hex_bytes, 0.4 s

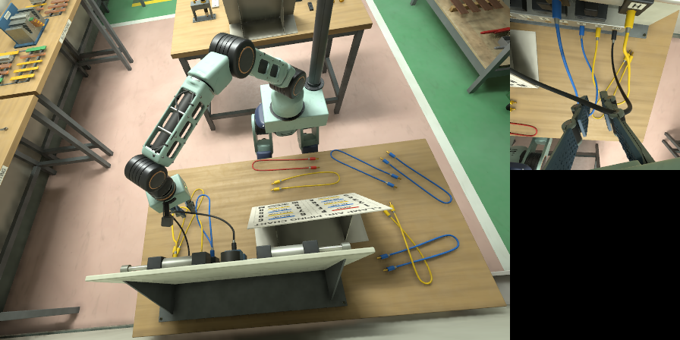R -305 734 237, -5 100 0, -90 -4 -44, 22. Base. Camera 967, -10 89 45, 99 11 0

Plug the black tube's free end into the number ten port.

5BA6AF8677EB5CD7F1D75800800800
